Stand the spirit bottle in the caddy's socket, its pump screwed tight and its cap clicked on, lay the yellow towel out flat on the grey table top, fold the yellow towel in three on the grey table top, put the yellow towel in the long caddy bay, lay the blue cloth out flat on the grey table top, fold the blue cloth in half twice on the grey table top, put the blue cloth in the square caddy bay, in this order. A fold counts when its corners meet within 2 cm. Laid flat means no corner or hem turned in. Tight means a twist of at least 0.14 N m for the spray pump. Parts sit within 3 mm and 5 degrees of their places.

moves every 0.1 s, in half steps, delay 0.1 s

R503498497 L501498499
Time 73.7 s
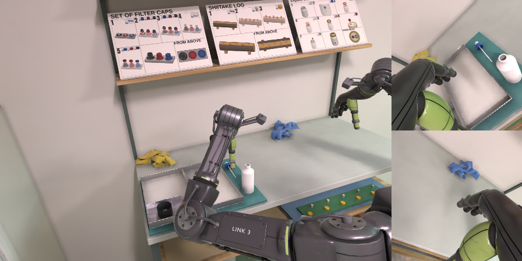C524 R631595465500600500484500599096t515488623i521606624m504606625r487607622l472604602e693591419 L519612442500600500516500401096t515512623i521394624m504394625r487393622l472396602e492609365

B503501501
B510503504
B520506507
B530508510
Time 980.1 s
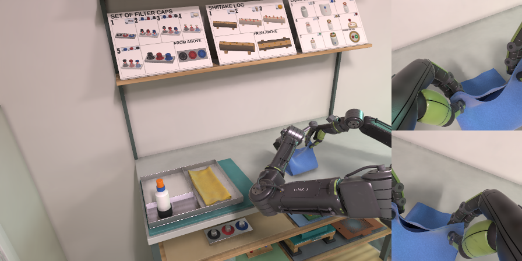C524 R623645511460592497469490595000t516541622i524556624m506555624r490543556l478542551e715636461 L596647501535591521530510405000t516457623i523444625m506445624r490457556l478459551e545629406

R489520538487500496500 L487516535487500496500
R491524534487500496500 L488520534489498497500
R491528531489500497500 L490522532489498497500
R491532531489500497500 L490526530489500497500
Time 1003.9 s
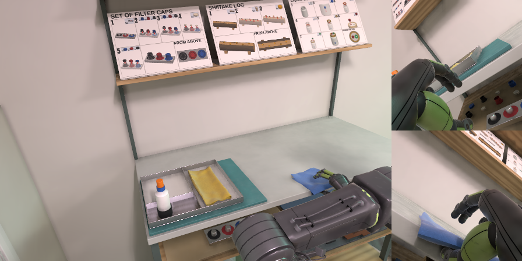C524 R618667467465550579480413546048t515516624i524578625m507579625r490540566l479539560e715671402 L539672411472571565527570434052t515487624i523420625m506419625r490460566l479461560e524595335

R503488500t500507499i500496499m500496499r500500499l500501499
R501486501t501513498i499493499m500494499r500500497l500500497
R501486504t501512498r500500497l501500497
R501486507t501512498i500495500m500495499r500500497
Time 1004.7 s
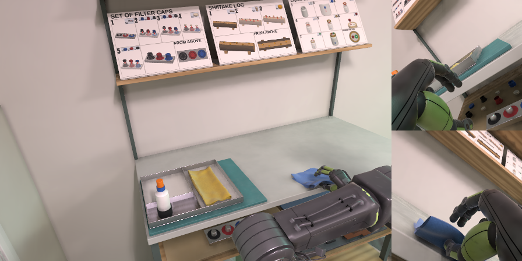C524 R618662468465550579480414546031t515525624i524571625m507571625r490540565l479539559e714671402 L539672411472571565528570434052t515487624i523420625m506419625r490460566l479461560e524595335

hold
Rr500500501
R501498501
Rt500501500i500499500m500499500
R500498503494500497500
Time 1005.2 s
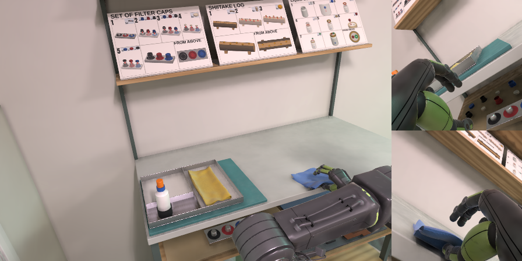C524 R617662469465550579480413546036t515521625i524572625m507572625r490540566l479539559e714671403 L539672411472571565527570434052t515487624i523420625m506419625r490460566l479461560e524595335

R499498504487500496500t500502500i500498500m500498500
R499500504482498493500t501505499
R500500506476498490500t500502500
R498500507475500488500t500504500i500499500m500499500
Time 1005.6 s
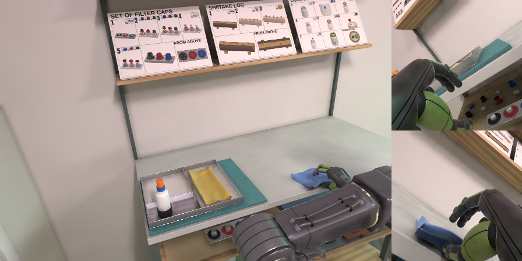C524 R617663469467560573476420554030t515525624i524570625m506570625r490540566l479539559e712671402 L539672411472571565527570434052t515487624i523420625m506419625r490460566l479461560e524595335

R498500507475500488500t500499500
R500502506476500490500t500502500i500498500m500499500
R500502503480500491500t500501500i500499500
R501502501489500494500t500504499i500498500m500499500
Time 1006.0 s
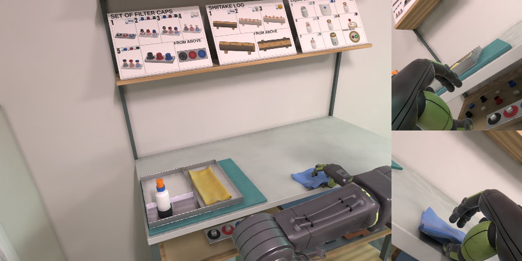C524 R617664470473574561470433568028t515526624i524569625m506569625r490540566l479539559e708672403 L539672411472571565528570434052t515487624i523420625m506419625r490460566l479461560e524595335

Rt500501500i500499500
Rt500503500i500498500m500499500
Rt501509498i499496499m500496499r500500497l500500498
Rt500499500i500499500m500499500r499500500l501500500
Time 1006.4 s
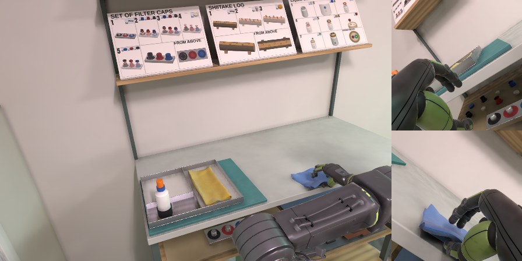C524 R617664470474577559469436570023t515529624i524567625m506568625r490540566l479539559e706672404 L539672411472571565527570434052t515487624i523420625m506419625r490460566l479461560e524595335

Rr500500501l500500501
Ri500502501m500501501l500500501
Rt500500501i500499501m500498501
R503500500t500504500i500498500m500499500r500500499
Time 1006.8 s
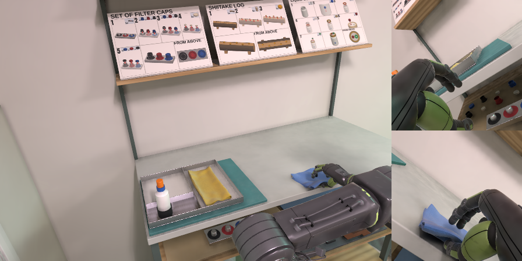C524 R617664470474577559469436570024t515528624i524567626m506567625r490540566l478539560e706672404 L539672411472571565528570434052t515487624i523420625m506419625r490460566l479461560e524595335

R503500497t500503500i500496500m500497500r499500500
R503502497t500504499i500496499m500497499r500500499
R503502497t500503500i500496500m500497500r500500501
R503502497t500502500m500499500r501500500
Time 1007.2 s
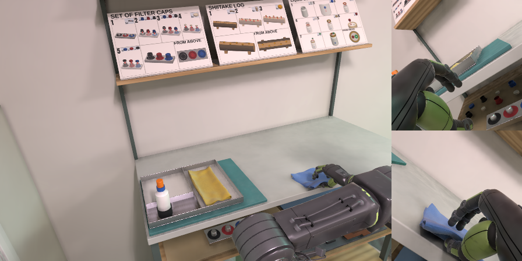C524 R617665469474577559469436570016t515532624i524562625m506564625r490540566l478539560e706672404 L539672411472571565527570434052t515487624i523420625m506419625r490460566l479461560e524595335

R503502497t500507498i499496499m500497499r500500498l501500498
Rt500501500i500498500m500499500r500501500l501500500
Rt500506498i500496499m500496499r500500499l500500499
Rt500498501i501500500m500500501r500500501l500500501
Rt500505499i500497499m500497499r500500499l500500499
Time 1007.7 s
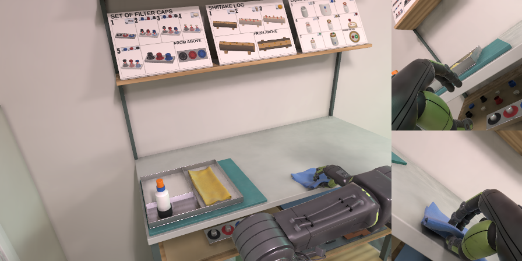C524 R617665469474577559469436570008t515536623i523558625m506561625r490540565l479539559e707672403 L539672411472571565527570434052t515487624i523420625m506419625r490460566l479461560e524595335

Rt501509497i499495498m500495498r500500497l500500497
Rt501508498i499496499l501500497
Rt501511496i499494498m499495498r500500497
Rt501512496m499495498r500500497l501501498
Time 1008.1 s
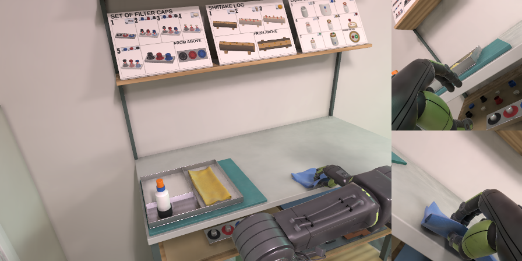C524 R617665469474577559469436570000t515541622i523555624m507557623r490540563l479539556e707672403 L539672411472571565527570434052t515487624i523420625m506419625r490460566l479461560e524595335

Rt502513495i499493498m499494498l500500498
Rr500500497l500500498
Ri498492498l500500498
Rt501513495i498492497m500494498r500501497l500501498
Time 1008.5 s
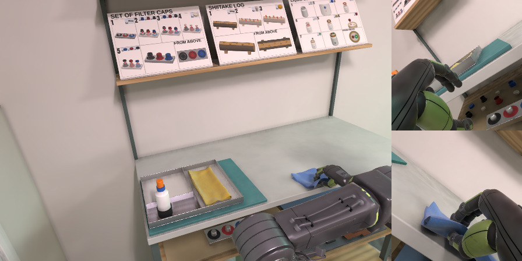C524 R617665469474577559469436570000t516542622i524555625m506556624r491540560l479540554e707672403 L539672411472571565527570434052t515487624i523420625m506419625r490460566l479461560e524595335

Rt501514495l500501498
Ri498492497
Ri498491497m500493497r499501499l500501499
hold
Rt502515494r499502499
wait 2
Ri498490496
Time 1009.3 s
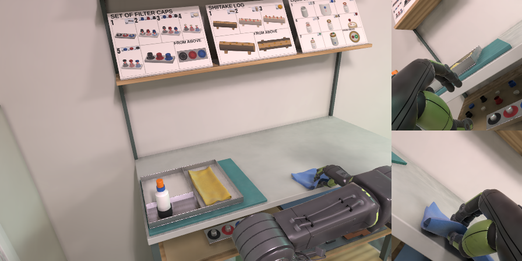C524 R617665469474577559469436570000t516542623i523555625m506555624r490543556l478542551e707672403 L539672411472571565527570434052t515487624i523420625m506419625r490460566l479461560e524595335

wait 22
R501498501
R501492504
R500484508
R498476513497500500500
R497470517e483498528
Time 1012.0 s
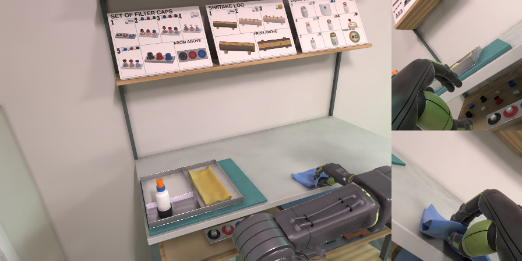C524 R617663470474577559469436570000t516542623i523555625m506555624r490543556l478542551e706672404 L539672411472571565527570434052t515487624i523420625m506419625r490460566l479461560e524595335

R495466521e485494545
R495464524499500499500e485490556
R494466525496500499500
R492468527e481484552
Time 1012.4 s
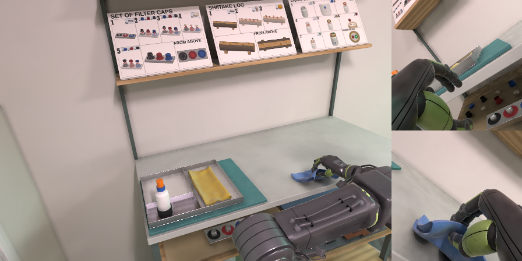C524 R616656474474578557468437571000t516542623i523555625m506555624r490543556l478542551e703670412 L539672411472571565528570434052t515487624i523420625m506419625r490460566l479461560e524595335

R492468530497500500500e485480562
R494468531499500499500
R494468531496500499500e485476554
R492468530496498499500e489470561
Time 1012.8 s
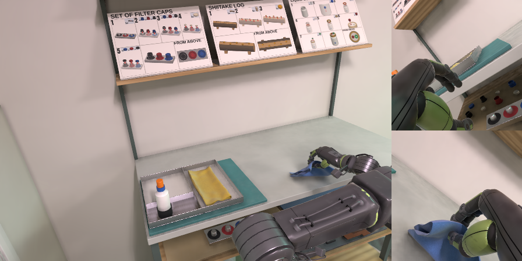C524 R613649480475579555468439572000t516542623i523555625m506555624r490543556l478542551e699667424 L539672411472571565528570434052t515487624i523420625m506419625r490460566l479461560e524595335

R494468531499496499500
R494470531499496499500e496472551
R495466530499494501500e500466558
R497464528499494501500e502466551
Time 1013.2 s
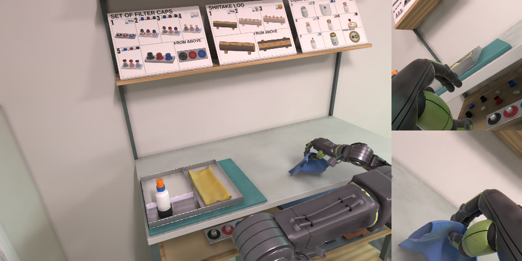C524 R612643487475580554465441573000t516542623i523555625m506555624r490543556l478542551e697661435 L539672411472571565528570434052t515487624i523420625m506419625r490460566l479461560e524595335

R501464524499492499500e505466545
R504462521499488499500
R505460520497484500500
R507458518499484501500
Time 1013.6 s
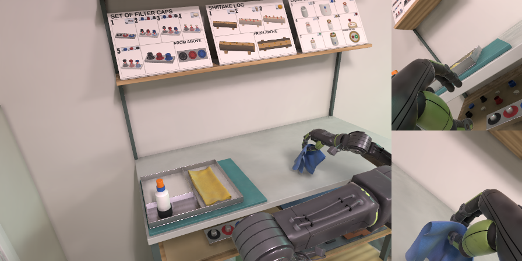C524 R611635492471581550459442571000t516542623i523555625m506555624r490543556l478542551e699654445 L539672411472571565527570434052t515487624i523420625m506419625r490460566l479461560e524595335

R508458517500484500500
R510462513500484500500
R508470509500488500500
R508476506500492500500
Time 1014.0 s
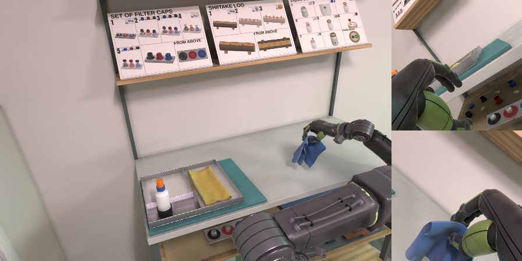C524 R612627496466582546451442566000t516542623i523555625m506555624r490543556l478542551e702649451 L539672411473571565528570434052t515487624i523420625m506419625r490460566l479461560e524595335

R506486503
hold
hold
hold
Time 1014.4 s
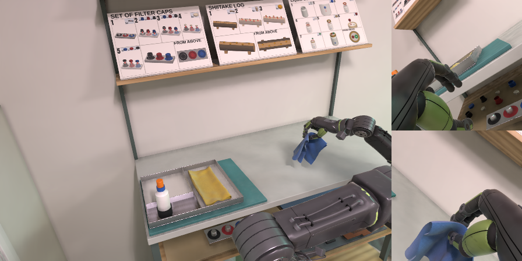C524 R613625496465582545450443565000t516542623i523555625m506555624r490543556l478542551e703647453 L539672411473571565528570434052t515487624i523420625m506419625r490460566l479461560e524595335

hold
hold
R503498497
hold
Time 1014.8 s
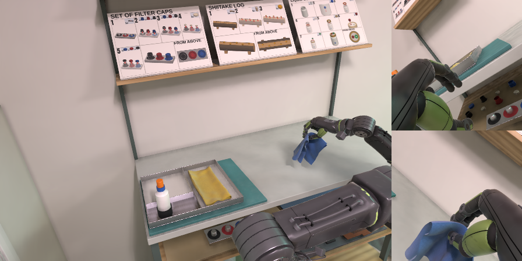C524 R613625496465582545450443565000t516542623i523555625m506555624r490543556l478542551e703647453 L539672411472571565528570434052t515487624i523420625m506419625r490460566l479461560e524595335

hold
hold
hold
hold
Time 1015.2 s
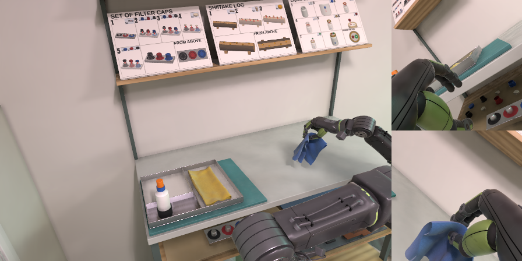C524 R613625496465582545450443565000t516542623i523555625m506555624r490543556l478542551e703647453 L539672411472571565528570434052t515487624i523420625m506419625r490460566l479461560e524595335

hold
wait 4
R503500500497498497500
R501500501494496494500
R500498506492494491500
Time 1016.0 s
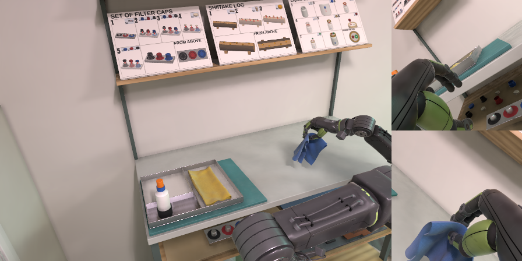C524 R613626496466583544448444565000t516542623i523555625m506555624r490543556l478542551e703646453 L539672411472571565528570434052t515487624i523420625m506419625r490460566l479461560e524595335

R500496506489492489500
R501496507487492487500
R500496508486492486500e491466525
R498496507485490484500
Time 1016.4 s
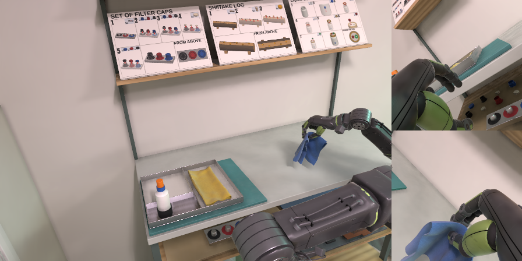C524 R612626497471589535440455566000t516542623i523555625m506555624r490543556l478542551e701642457 L539672411472571565528570434052t515487624i523420625m506419625r490460566l479461560e524595335

R500498508486490483500
R500498508488490484500
R500496508486490486500
R498494507486492486500
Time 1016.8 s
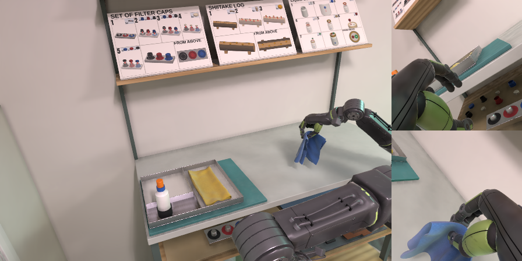C524 R612626499480595523431470565000t516542623i523555625m506555624r490543556l478542551e699635462 L539672411472571565528570434052t515487624i523420625m506419625r490460566l479461560e524595335

R498494507486492486500
R497496508485490484500
R497496508485490484500e486458520
R497496508488490484500e493452521
